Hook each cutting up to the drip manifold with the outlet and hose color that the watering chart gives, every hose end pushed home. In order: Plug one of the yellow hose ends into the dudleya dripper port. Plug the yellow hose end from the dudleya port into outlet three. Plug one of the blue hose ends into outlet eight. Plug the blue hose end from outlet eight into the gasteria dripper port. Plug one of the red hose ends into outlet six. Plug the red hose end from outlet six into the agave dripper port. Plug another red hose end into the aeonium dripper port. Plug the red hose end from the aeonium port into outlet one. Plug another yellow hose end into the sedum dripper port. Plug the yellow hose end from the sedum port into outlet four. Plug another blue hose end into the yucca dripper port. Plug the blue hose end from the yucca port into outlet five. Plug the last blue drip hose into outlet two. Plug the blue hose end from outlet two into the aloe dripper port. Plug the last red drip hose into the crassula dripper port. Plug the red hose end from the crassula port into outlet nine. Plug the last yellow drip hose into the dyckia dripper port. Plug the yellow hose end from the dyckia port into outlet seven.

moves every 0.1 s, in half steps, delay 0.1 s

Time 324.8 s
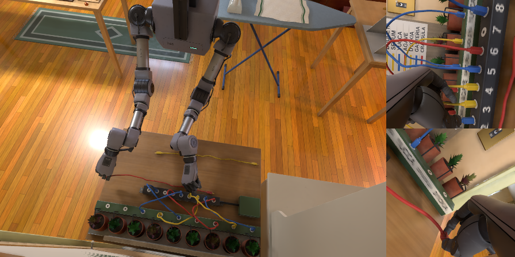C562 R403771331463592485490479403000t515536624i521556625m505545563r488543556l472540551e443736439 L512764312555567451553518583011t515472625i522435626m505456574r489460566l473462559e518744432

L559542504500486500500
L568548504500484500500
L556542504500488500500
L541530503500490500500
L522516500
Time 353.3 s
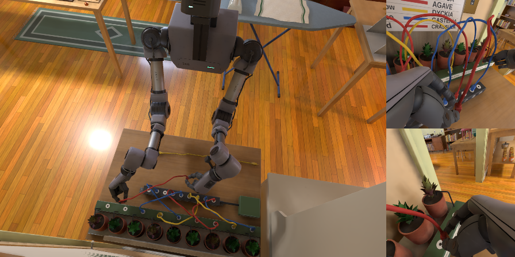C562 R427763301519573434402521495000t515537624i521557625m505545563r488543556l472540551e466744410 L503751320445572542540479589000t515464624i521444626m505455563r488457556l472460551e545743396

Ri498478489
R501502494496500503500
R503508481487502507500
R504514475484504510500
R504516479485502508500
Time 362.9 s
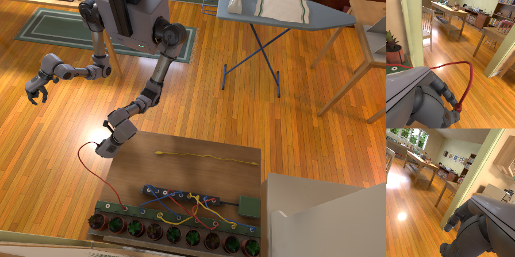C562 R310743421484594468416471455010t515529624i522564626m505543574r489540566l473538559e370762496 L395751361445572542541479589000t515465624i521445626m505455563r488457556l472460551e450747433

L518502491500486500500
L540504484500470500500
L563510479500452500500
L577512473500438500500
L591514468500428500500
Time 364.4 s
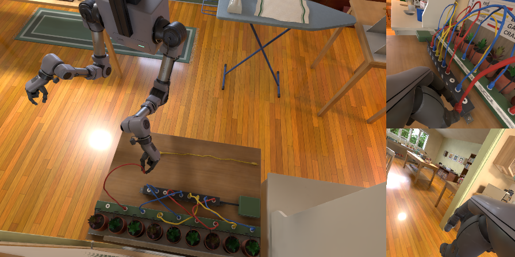C562 R310743421484594468416471455010t515529624i522564626m505543574r489540566l473538559e370762496 L452761333464572441407478530000t515465624i521445626m505455563r488457556l472460551e461756443

L503530452501450498500
L497524467500470500500
L498514481500486500500
hold
hold
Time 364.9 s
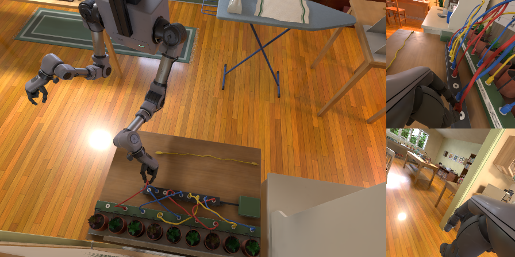C562 R310743421484594468416471455010t515529624i522564626m505543574r489540566l473538559e370762496 L454766323484573433402479500000t515465624i521445626m505455563r488457556l472460551e457749430

hold
hold
hold
hold
L500508487497498496500
L500514473496498491500
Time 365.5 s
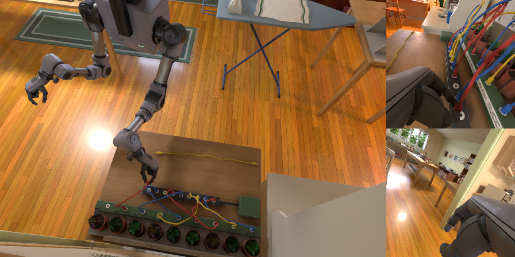C562 R310743421484594468416471455010t515529624i522564626m505543574r489540566l473538559e370762496 L454766323485573433402479500000t515465624i521445626m505455563r488457556l472460551e457748430

L500514473496500491500
L501512480497500494500
L502516492
L502516496498500499500
L500514500
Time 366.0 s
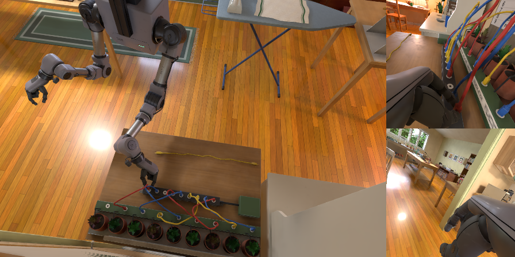C562 R310743421484594468416471455010t515529624i522564626m505543574r489540566l473538559e370762496 L455771318489571431401485499000t515465624i521445626m505455563r488457556l472460551e457747427

L500512500
L497512501
L500512500
Lt504477491i498523489
L502506501
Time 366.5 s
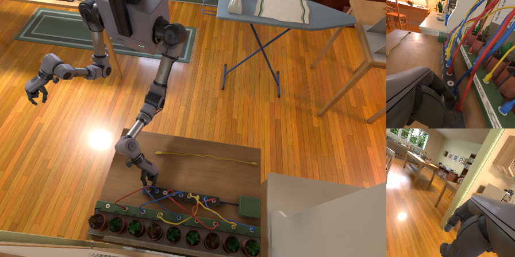C562 R310743421484594468416471455010t515529624i522564626m505543574r489540566l473538559e370761496 L455773318489571430401485500000t515465624i521445626m505455563r488457556l472460551e457747428

hold
hold
hold
L500504500
L500510500
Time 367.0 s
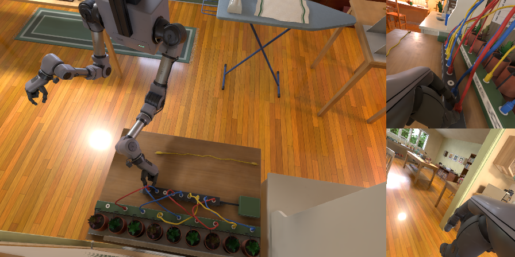C562 R310743421484594468416471455010t515529624i522564626m505543574r489540566l473538559e370762496 L455773318489571430401484500000t514465624i521445626m505455563r488457556l472460551e457747428

L500514500
L502516501
L501516503
L501516503
L501516503
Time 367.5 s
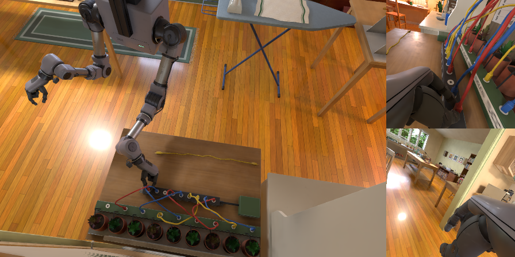C562 R310743421484594468416471455010t515529624i522564626m505543574r489540566l473538559e370761496 L455774317489570430401484500000t515465624i521445626m505455563r488457556l472460551e457748428

L501516503
L500514500
L500514500
L502514501
L502516501
hold
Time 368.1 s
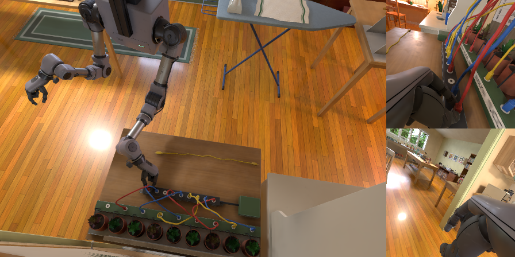C562 R310743421484594468416471455010t515529624i522564626m505543574r489540566l473538559e370761496 L455775318489570430401484500000t515465624i521445626m505455563r488457556l472460551e458748428

hold
L499518502
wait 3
L502512501t502488496i499512495
L502510501t500501500i500501500
Li500499500
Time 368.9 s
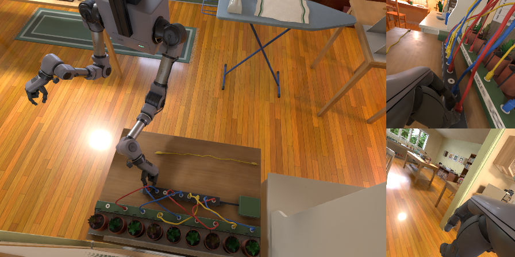C562 R310743421484594468416471455010t515529624i522564626m505543574r489540566l473538559e370762496 L455775318489571430401484500001t515466625i521445626m505455563r488457556l472460551e458748428

L500506504
L501492516501502498500t500499500i500499500
L501482528502504496500t499500500i500499500
L501476532504512488500t500504500i501495500m500500501
L504480527506522480500t500506500i501492500m500501505r500502504l500501504
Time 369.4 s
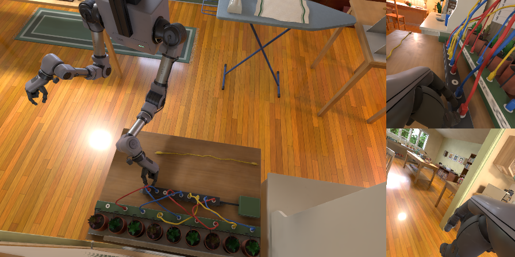C562 R310743421484594468416471455010t515529624i522564626m505543574r489540566l473538559e370762496 L455773323489572432401488504004t515468625i521442626m505455563r488457556l472460551e458750433

L505482521507528477500t500504500m500500506r500501505l501503505
L504484518508530475500m500500506r500501505l501502506
L506482519509536469500m500500506r500501505l500501504
L507480522510544463500m500501505r500501505l500500503
L509478527513550457500l500500502
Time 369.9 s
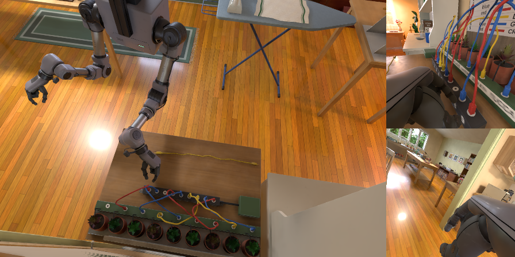C562 R310743421484594468416471455010t515529624i522564626m505543574r489540566l473538559e370761496 L456768329489581442407513535011t515472625i522435626m505456573r489460564l473462558e460755441

L509476527514552455500
L505478525512548459500
L505482521509540464500
L505488516508532472500
L503492511507522483500
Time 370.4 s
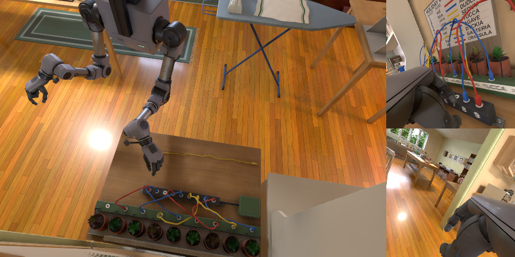C562 R310743421484594468416471455010t515529624i522564626m505543574r489540566l473538559e370761496 L458763335498589454437535570011t515472625i522435626m505457574r489459566l473462559e464758448

L502496505502510492500
hold
L499500502501500498500
L500500500
hold
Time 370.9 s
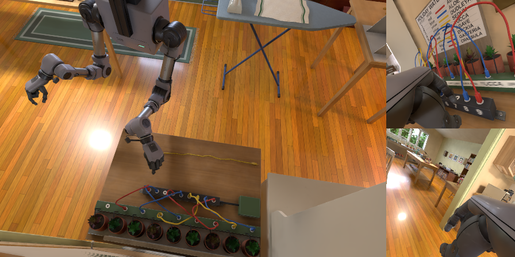C562 R310743421484594468416471455010t515529624i522564626m505543574r489540566l473538559e370761496 L459763336500590455442536573011t515472625i522435626m505457574r489459566l473462559e464759449

hold
hold
B499502501
B496507502
B492514504
B487521506
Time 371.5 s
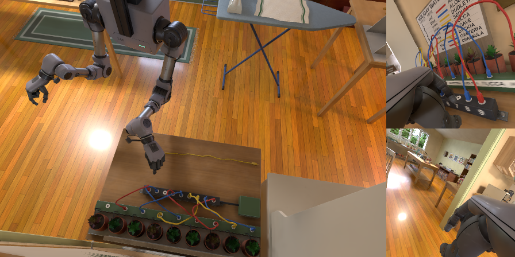C562 R312743421484594468416471454010t515529624i522564626m505543574r489540566l473538559e372761496 L461763336500590455442536573011t515472625i522435626m505457574r489459566l473462559e465759449

B482529509
B478535511
B474541513
B471546515
B468550516
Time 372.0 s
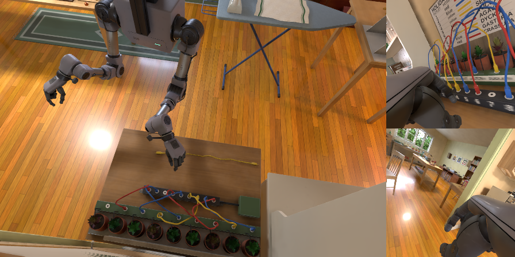C562 R339743419486594468418471451010t515529624i522564626m505543574r489540566l473538559e396761497 L492763342502590456438536570011t515472625i522435626m505457574r489459566l473462559e492759455

B466554517
B463557518
B461560519
B461560519
B462560519
